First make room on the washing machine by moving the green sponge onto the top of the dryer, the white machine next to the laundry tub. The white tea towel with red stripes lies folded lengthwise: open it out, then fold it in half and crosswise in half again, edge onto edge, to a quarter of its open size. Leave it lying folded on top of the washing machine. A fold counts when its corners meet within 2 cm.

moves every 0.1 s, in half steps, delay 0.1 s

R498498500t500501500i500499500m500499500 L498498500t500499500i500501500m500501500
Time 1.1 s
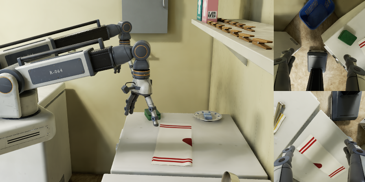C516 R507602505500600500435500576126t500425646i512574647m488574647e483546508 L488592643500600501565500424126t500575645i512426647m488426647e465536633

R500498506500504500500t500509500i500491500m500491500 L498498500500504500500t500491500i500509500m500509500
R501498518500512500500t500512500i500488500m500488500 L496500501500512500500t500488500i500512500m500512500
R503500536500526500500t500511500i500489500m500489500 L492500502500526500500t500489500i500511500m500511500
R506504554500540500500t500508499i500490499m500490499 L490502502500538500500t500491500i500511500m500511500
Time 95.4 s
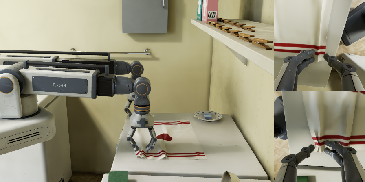C516 R508636510500600500600500504023t500480645i512521647m488519646e483573512 L503636593499600500400499496021t500519645i512481646m488481646e478574592

R500514502t500505499i500496499m500496499 L500512500t500501500i500499500
R498518500t500499500i500499500m500500501 L498514500m500499500
R498520500t500498501m500501501 L498516499
R498516500 L498514500
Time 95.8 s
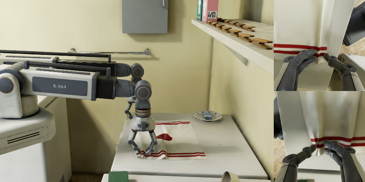C516 R509640510500600500600500504019t500482644i512519646m488518646e484576512 L503639594499600500400499496022t500520645i512481646m488481647e478576592

R498508500
L498500500
hold
Lm500499501
Rt500504500i500497500m500496500 Lt500497501i500503501m500503501
Ri500496500 Lt500496500i500504500
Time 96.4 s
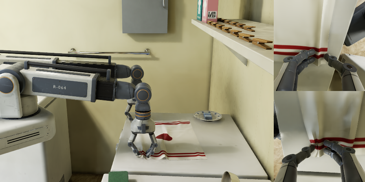C516 R509641510500600500600500504022t500480645i512519646m488518646e484577512 L503641593500600500400500496022t500520645i512481646m488481646e478578592

Rt500505500m500496500 Lt500495500i500504500m500504500
Rt500505500i500496500m500496500 Lt500494500i500505500m500505500
Rt500504500i500496500m500496500 Li500505500m500505500
Rt500504500m500496500 Lt500495500
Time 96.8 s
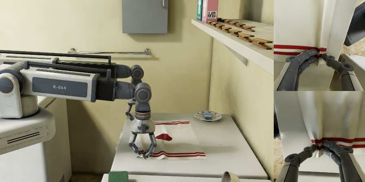C516 R509641510500600500600500504010t500486645i512514646m488513646e484577512 L503641593500600500400500496010t500514646i512487646m488487646e478578592

Rt500504500i500496500m500496500 Lt500495500i500504500m500504500
Rt500504500i500496500m500496500 Lt500495500i500504500m500504500
Rt500504500 Lt500495500i500504500m500504500
Rt500504500i500496500m500496500 Lt500495500i500504501m500504501
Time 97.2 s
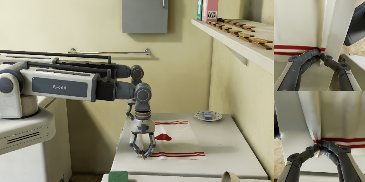C516 R509641510500600500600500504002t500490645i512510646m488509646e484577512 L503641593499600500400499496001t500509646i512490646m488491646e478578592

Rt500504500i500496500 Lt500495499i500504500m500504500
Rt500504500m500496500 Lt500494499i500505500m500505500
Rt500505500i500496500m500496500 Lt500494499i500506499m500506499
Rt500505500i500495500m500495500 Lt500498499
Rt500501500m500494500 Li500502499m500507499
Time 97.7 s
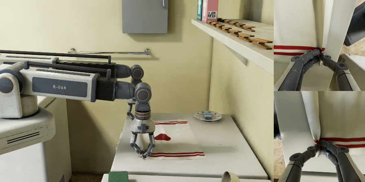C516 R509641510500600500600500504000t500493646i512508647m488507647e484577512 L503640593500600500400500496000t500507647i512493648m488494647e478578592

Ri500493499m500498499 L498502500t500493497i500505498m500504498
Rt500505498i500497498m500496498 Lt500489496i500507497m500506497
Rt500509496i500495497m500495497
Rt500511495i500494497m500493497
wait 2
